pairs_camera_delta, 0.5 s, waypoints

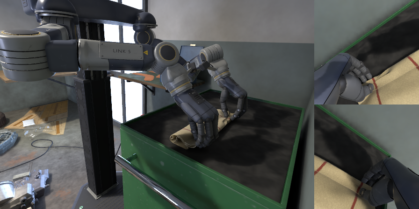R 121 91 473, 4 92 39, 75 23 -62, 9, tips 15 36 124, 21 59 125, 4 59 125, -12 60 122, -27 60 109. L 265 39 627, -7 96 27, -75 -23 62, 9, tips 15 -36 124, 21 -59 125, 4 -60 125, -12 -60 121, -28 -61 109. Base. Camera 1233, 3 -94 -34

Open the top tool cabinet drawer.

R: position x=+2 y=-28 z=-13 rotation rx=-0.7 ry=+0.7 rz=-0.5 grip=+23 thumb thumb_x=+0 thumb_y=-15 thumb_z=+0 index index_x=+0 index_y=+15 index_z=+0 middle middle_x=+0 middle_y=+14 middle_z=+0 ring ring_x=+0 ring_y=+14 ring_z=+0 little little_x=-1 little_y=+15 little_z=+0 | L: position x=+5 y=-23 z=-12 grip=+5 thumb thumb_x=+0 thumb_y=+4 thumb_z=+1 index index_x=+0 index_y=-2 index_z=+0 middle middle_x=+0 middle_y=-1 middle_z=+1 ring ring_x=+0 ring_y=-1 ring_z=+0 little little_x=+0 little_y=-3 little_z=+0 | base forward=+0 left=+0 turn_left=+0.0
